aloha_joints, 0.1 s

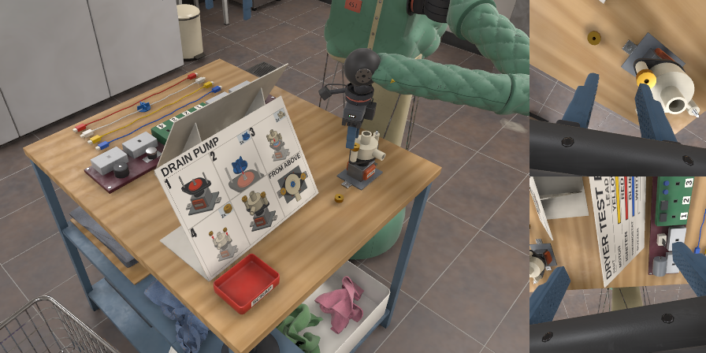R joints 101 34 -70 97 -77 115 -113, 750 -116 469, 0 0 -100, 0 -100 0, 110. L joints 81 53 -75 115 88 -99 -16, 705 247 187, 0 0 -100, -97 -23 0, 40. Torso joints 699. Base. Camera 1681 646 948, -62 -43 -65, -57 82 0
[1.413, 0.934, -1.307, 2.005, 1.536, -1.733, -0.281, 0.37, 1.760, 0.597, -1.218, 1.690, -1.351, 1.999, -1.975, 1.00, 0.699, 0.000, 0.000, 0.000]

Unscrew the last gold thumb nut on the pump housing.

[1.423, 0.942, -1.310, 2.026, 1.548, -1.735, -0.731, 0.37, 1.764, 0.595, -1.216, 1.684, -1.348, 2.003, -1.976, 1.00, 0.694, 0.000, 0.000, 0.000]
